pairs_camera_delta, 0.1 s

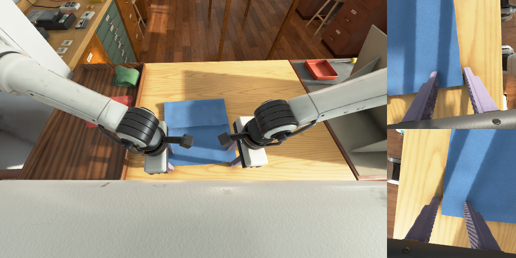R 133 95 515, -9 44 89, -8 -90 43, 45. L -82 107 508, 8 43 90, 7 90 -43, 45. Base. Head 0 60. Camera 509, 0 -50 -86

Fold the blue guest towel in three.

R: position x=+0 y=+0 z=+5 rotation rx=+2.0 ry=-0.4 rz=+0.3 grip=-8 | L: position x=+0 y=+1 z=+4 rotation rx=+2.0 ry=+0.0 rz=+0.0 grip=-10 | base forward=+0 left=+0 turn_left=+0.0 | head pan=+0.0 tilt=-0.1
